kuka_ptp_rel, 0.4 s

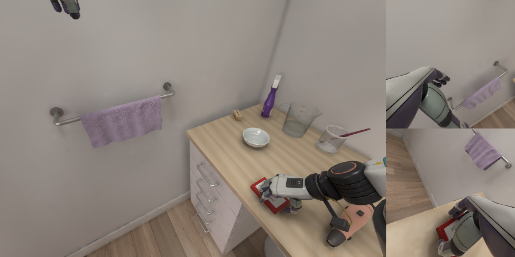R joints 52 112 -109 130 -15 -2 72, 206 -394 812, 1 -3 -100, 86 50 0, 61, tips 15 10 122, 21 86 123, 4 86 123, -13 86 119, -27 87 105. L joints 106 5 -54 73 55 -111 54, 572 -41 1307, 0 0 -100, -100 0 0, 93, tips 15 10 122, 21 -103 119, 4 -105 123, -13 -106 119, -28 -102 98. Torso joints 407. Camera 121 -44 1326, 67 -39 -63, -50 -86 0

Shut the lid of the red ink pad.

R: PTP_REL {A1 -0.92, A2 0.81, A3 1.20, A4 0.09, A5 0.27, A6 0.83, A7 0.03}
R: GRIP(61.7)
